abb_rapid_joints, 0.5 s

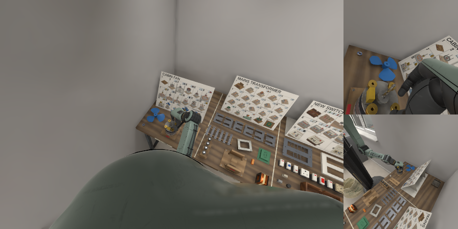R joints 35 8 87 31 -70 -51, 565 -195 124, 5 4 -100, 97 22 5, 18, tips 20 30 149, 20 82 150, 8 52 83, -14 48 78. Torso joints 834. Base. Head -17 57. Camera 96 -21 1001, 52 -16 -84, -30 -95 0
MoveAbsJ [34.7,8.0,87.4,31.3,-69.8,-51.4], vmax, fine, tool0;
g_MoveTo 18.2;
Set_thumb [19.6,30.0,148.7];
Set_index [20.5,82.5,149.9];
Set_middle [7.9,52.1,82.9];
Set_ring [-13.6,48.4,77.7];
Set_torso [834.2];
Set_base [0.0,0.0,0.0];
Set_head [-17.3,57.3];

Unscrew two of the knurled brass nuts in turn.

MoveAbsJ [32.8,5.5,90.9,27.5,-67.0,-36.2], vmax, fine, tool0;
g_MoveTo 26.8;
Set_thumb [19.4,24.3,148.7];
Set_index [19.7,87.3,150.0];
Set_middle [7.9,52.0,88.6];
Set_ring [-13.6,48.5,79.3];
